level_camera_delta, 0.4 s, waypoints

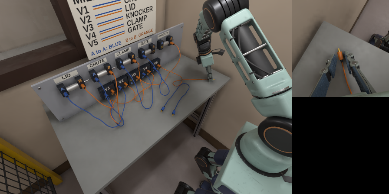R 384 594 727, 40 92 -4, -10 0 -100, 26. Camera 1420, -3 72 69, 100 4 0

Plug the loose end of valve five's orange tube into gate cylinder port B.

R499500500500500500474
